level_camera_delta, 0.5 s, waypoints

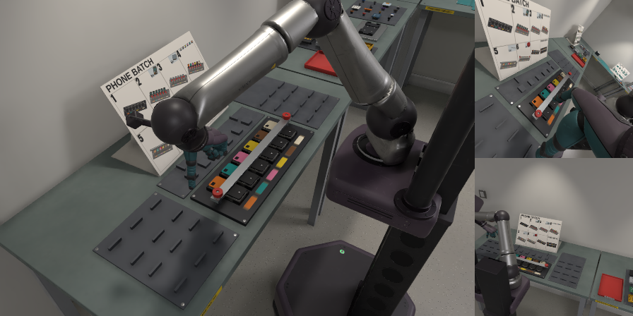R -76 552 590, 1 100 0, 32 -1 95, 96, tips 15 -12 123, 23 101 126, 6 106 125, -10 40 66, -21 39 60. Camera 737, 0 67 75, 100 0 0

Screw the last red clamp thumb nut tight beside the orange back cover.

R499497498500500500499t500499500i500505499m500501500r500500500l500500500
